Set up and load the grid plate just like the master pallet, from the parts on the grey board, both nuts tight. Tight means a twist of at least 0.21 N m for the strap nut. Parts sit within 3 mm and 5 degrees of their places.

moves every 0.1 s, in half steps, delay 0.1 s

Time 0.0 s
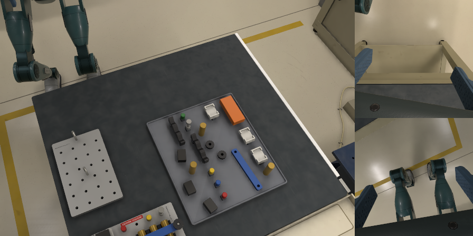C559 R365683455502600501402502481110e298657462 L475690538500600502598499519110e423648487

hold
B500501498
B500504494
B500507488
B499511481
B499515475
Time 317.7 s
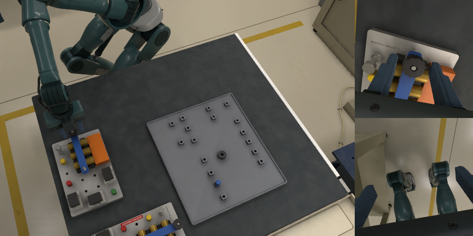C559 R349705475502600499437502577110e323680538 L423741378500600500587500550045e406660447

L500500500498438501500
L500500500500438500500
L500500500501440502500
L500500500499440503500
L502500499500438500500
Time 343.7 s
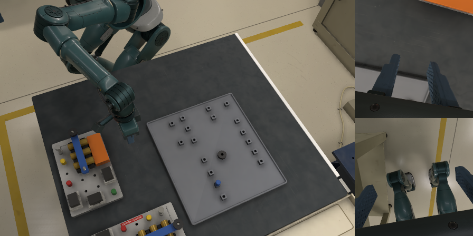C559 R349705475502600499437502577110e323680538 L473734371499600499454501589039e419669426

L559504492498462501500
L559504492500462500500
L560504493500464500500
L561502492499464498500
L562502490499462498500
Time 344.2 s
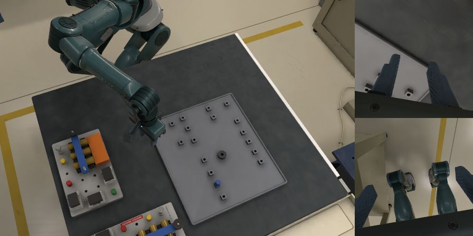C559 R349705475502600499437502577110e323680538 L489735370499600499426500567039e430672418

L562504490498462501500
L563504491498462501500
L561504492500462500500
L557504490500462500500
L556502488497464499500
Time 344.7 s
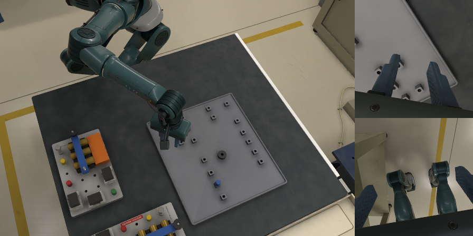C559 R349705475502600499437502577110e323680538 L507735368500600498407500536039e444675412

L557502490497464499500
L557502493500462500500
L559502492500462500500
L559502492498462501500
L560502491498462501500
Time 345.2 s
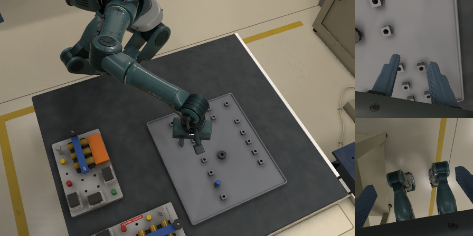C559 R349705475502600499437502577110e323680538 L523736366501600498400501502039e459679408

L557502490500464500500
L547504492499464498500
L537508496497464499500
L545522496498470501500
L556538496500478500500
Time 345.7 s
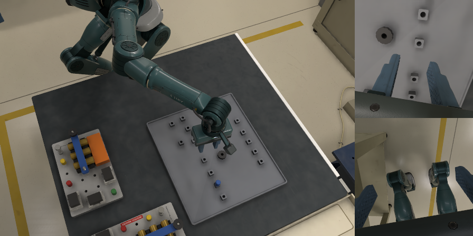C559 R349705475502600499437502577110e323680538 L536737365501600497406500467039e473682408

L553544498500480500500
L539538499499482498500
L525528499497488499500
L516518499498492501500
L509508499
